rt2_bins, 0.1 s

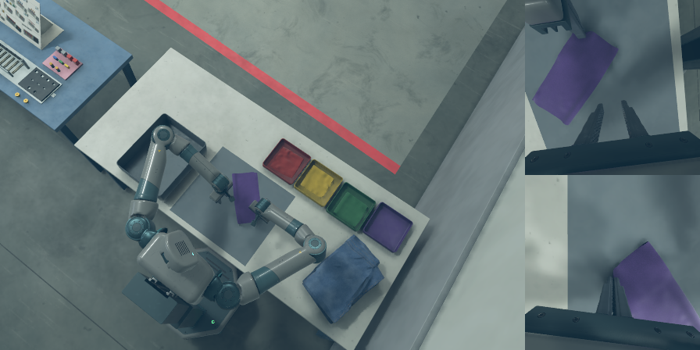R 514 -96 814, 0 8 -100, 6 99 8, 3. L 464 110 897, 0 0 -100, -100 6 0, 42. Base. Camera 30 -341 2976, 30 16 -94, 58 -81 5

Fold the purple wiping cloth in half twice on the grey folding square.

0 128 128 128 128 128 128 255 128 128 128 128 128 128 172 128 128 128
